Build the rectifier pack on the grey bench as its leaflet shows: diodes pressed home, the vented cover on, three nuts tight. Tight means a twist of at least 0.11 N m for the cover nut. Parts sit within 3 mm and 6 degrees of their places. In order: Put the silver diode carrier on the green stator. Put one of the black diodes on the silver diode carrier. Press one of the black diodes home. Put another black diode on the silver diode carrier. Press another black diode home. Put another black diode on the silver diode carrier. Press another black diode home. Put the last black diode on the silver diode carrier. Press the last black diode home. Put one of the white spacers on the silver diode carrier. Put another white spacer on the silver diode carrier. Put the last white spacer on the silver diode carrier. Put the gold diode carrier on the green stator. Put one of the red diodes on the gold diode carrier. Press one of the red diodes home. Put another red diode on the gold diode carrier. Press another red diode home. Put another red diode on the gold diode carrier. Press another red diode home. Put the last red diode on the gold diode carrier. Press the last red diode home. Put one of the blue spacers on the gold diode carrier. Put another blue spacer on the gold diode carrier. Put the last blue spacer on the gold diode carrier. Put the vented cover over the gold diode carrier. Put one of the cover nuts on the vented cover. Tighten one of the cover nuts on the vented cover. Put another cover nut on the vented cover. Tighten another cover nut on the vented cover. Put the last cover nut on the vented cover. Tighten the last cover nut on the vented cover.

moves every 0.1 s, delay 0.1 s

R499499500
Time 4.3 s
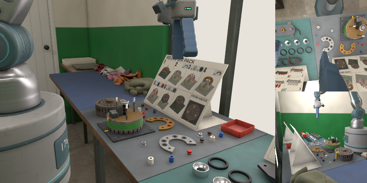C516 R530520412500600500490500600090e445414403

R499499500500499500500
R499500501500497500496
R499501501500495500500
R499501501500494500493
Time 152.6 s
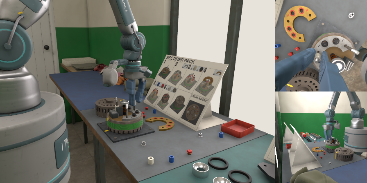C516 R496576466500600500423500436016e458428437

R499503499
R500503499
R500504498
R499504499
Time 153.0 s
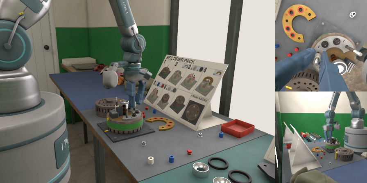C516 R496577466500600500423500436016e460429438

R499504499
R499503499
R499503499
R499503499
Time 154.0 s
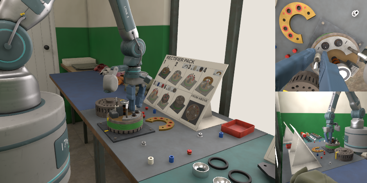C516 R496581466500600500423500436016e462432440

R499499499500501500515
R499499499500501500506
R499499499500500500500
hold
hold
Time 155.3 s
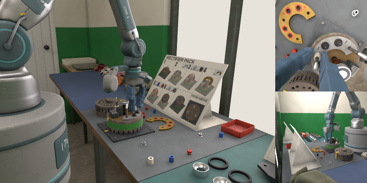C516 R496581466500600500423499436022e462432440

R499491499
R500488499
R500483499
R500481500
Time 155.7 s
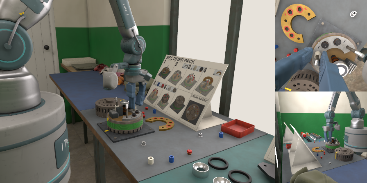C516 R496578466500600500423499436022e460430438

R499480500
R499481499
R499480499
R499484499
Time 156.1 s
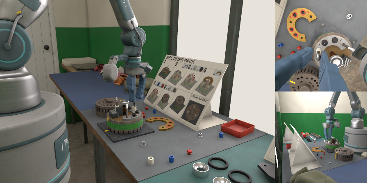C516 R496570466500600500423500436022e455425435

hold
hold
hold
hold
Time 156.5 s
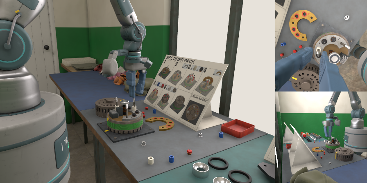C516 R496566466500600500423499436022e453424433

R499496497
R500494495
R500494493500501500500
R501496492500503500500
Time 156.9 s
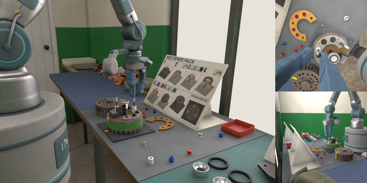C516 R496565466500600500423499436022e453423432

R501497491500506500500
R501497491500509500500
R501497490500510500500
R502497488500511500500
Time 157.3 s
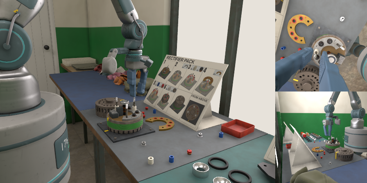C516 R497564462499600500418499443022e452422430

R502497486500511500500
R502497485500512500500
R502498484500513499500
R503498483500513499500
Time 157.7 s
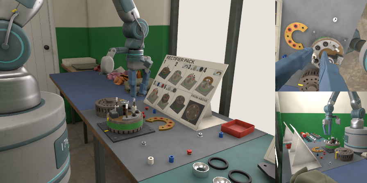C516 R498564457499600500409499458022e452421427

R503498481500513500500
R503498479500514500500
R503498478500515500500
R504498477500516500500
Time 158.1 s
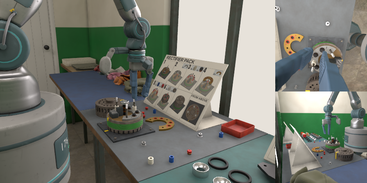C516 R499563449500600500403500477022e453420423

R505500475499517500500
R505502474499517500500
R504503475500518500500
R504503474500518500500
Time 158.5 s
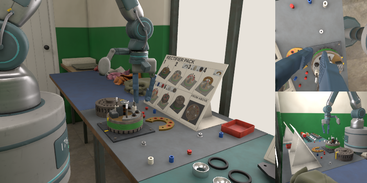C516 R502564439499600500400499502022e454420419

R504504473499518500500
R505506474499519499500
R505508474500519499500
R505509474500519500500
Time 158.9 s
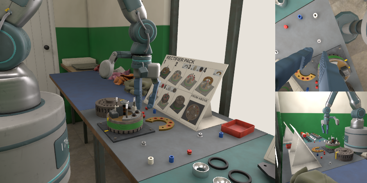C516 R504566428499600500404499529022e457420414

R505509474499519500500
R505510475499518500500
R503510477500518499500
R503511478500518499500
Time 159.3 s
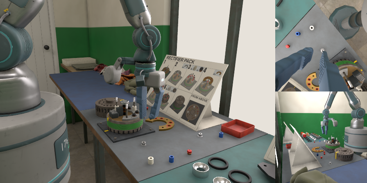C516 R506571417499600500416499554022e462422409

R503511479499517500500
R504512481499516500500
R503512483500515500500
R502512484500515499500
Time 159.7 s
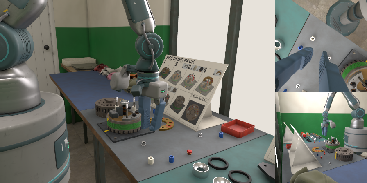C516 R508576408499600500433500574022e467426405

R502511486499514499500
R501511489499513500500
R501512492500513500500
R501512494500512499500
